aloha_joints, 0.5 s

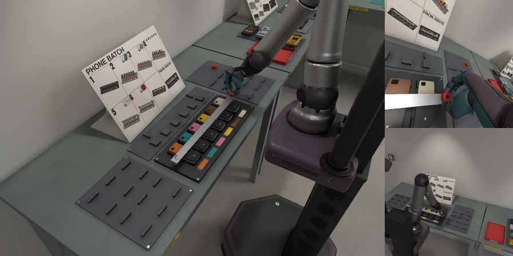R joints 46 15 29 141 48 -18 -42, 385 -120 48, 0 -1 -100, 87 -50 1, 19, tips 15 29 123, 23 63 125, 5 62 125, -10 43 55, -22 42 51. Torso joints 681. Camera 5 819 737, 39 -64 -67, -85 -52 0
[0.809, 0.261, 0.504, 2.466, 0.837, -0.306, -0.727, 0.19, 0.015, 0.029, 0.123, 0.023, 0.063, 0.125, 0.005, 0.062, 0.125, -0.010, 0.043, 0.055, -0.022, 0.042, 0.051, 0.681]

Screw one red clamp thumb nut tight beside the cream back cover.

[0.501, 0.309, 0.437, 2.379, 1.648, -0.661, -0.840, 0.04, 0.019, 0.056, 0.113, 0.021, 0.048, 0.119, 0.005, 0.050, 0.119, -0.010, 0.044, 0.055, -0.021, 0.041, 0.051, 0.681]
